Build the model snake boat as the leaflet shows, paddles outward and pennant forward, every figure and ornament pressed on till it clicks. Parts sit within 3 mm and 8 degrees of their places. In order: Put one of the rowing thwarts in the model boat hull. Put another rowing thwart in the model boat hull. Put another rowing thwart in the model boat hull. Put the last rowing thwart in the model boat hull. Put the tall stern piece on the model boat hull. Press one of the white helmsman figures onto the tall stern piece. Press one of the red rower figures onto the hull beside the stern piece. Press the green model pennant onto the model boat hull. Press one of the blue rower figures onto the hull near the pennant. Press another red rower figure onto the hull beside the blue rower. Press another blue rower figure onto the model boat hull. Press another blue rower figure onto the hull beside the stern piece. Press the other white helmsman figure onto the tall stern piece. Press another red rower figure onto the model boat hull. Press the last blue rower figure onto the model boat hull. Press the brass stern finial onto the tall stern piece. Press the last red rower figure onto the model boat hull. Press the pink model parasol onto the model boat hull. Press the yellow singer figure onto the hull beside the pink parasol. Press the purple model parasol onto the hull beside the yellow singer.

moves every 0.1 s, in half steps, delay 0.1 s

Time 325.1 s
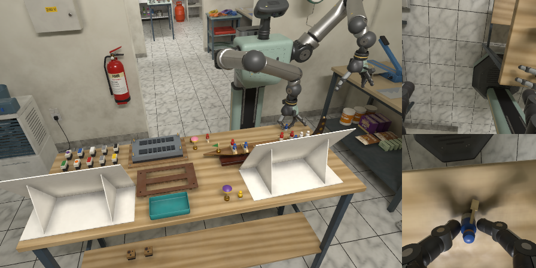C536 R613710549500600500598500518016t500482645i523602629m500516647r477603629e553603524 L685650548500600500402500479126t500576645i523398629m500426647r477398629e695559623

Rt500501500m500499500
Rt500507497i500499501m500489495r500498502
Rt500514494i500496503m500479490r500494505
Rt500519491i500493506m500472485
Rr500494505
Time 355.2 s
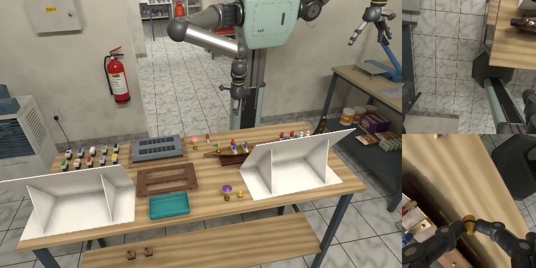C536 R541668528500600501530499596010t500486644i523586642m500514646r477578645e474569533 L685592548500600500402500479126t500576645i523398629m500426647r477398629e695501623

R559480491500492500500e562478461
R559480491500490500500e565468462
R557480492502490499500e559474469
R561482490501492497500e558484474
R560486493500492500500
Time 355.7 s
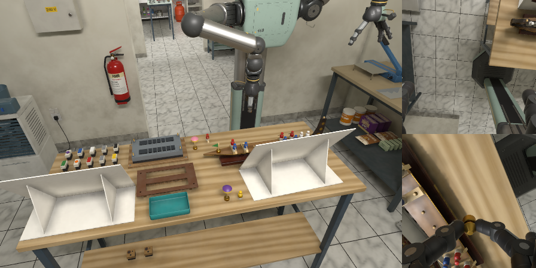C536 R557664525500600502522498598010t500486644i523586642m500514646r477578645e490563524 L685593548500600500402500479126t500576645i523398629m500426647r477398629e695502623

R559482491500490500500
R559484491499490498500
R559486491501492497500e563474485
R559486491502492499500e568466487
R556484490500492500500e563478489
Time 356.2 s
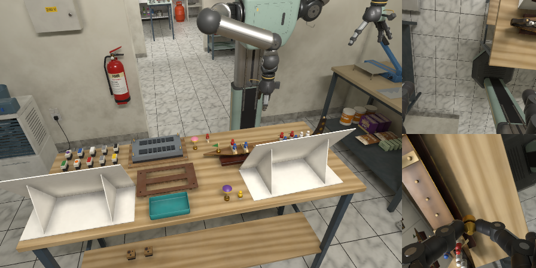C536 R574660522500600503513497599010t500486644i523586642m500514646r477578645e507557519 L685592548500600500402500479126t500576645i523398629m500426647r477398629e695502623

R557486492500490500500
R557486492499490498500
R555490492499492498500
R555490492500492500500
R558488493500492500500
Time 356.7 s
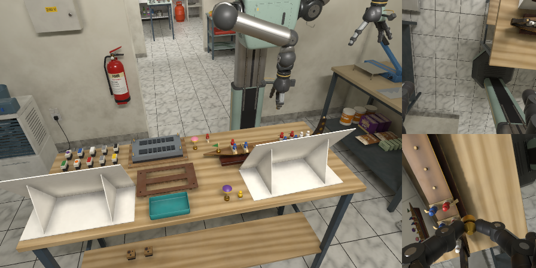C536 R590657519500600503505497600010t500486644i523586642m500514646r477578645e523556517 L685592548500600500402500479126t500576645i523398629m500426647r477398629e695501623

R560488493499492498500
R558490493501490497500
R555490492501490497500
R555490492500492500500
R555490492500492500500e563492511
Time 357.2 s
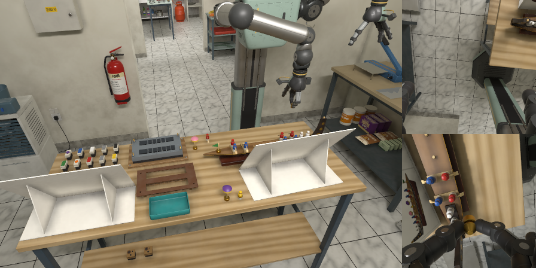C536 R607654516500600504496496600010t500486644i523586642m500514646r477578645e538555518 L685592548500600500402500479126t500576645i523398629m500426647r477398629e695501623

R557490492499492498500
R559490491499494498500
R557490492499494498500
R557492492
R556494490
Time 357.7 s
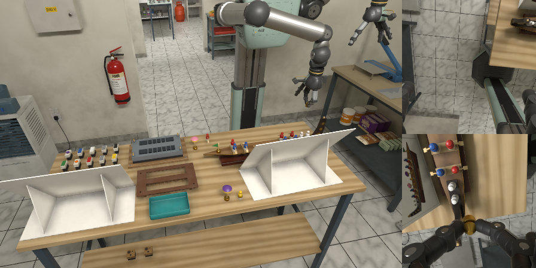C536 R623652514500600504491496599010t500486644i523586642m500514646r477578645e554555522 L685592548500600500402500479126t500576645i523398629m500426647r477398629e695501623

R556498490
R557500487
R559504486
R554508490
R534514494
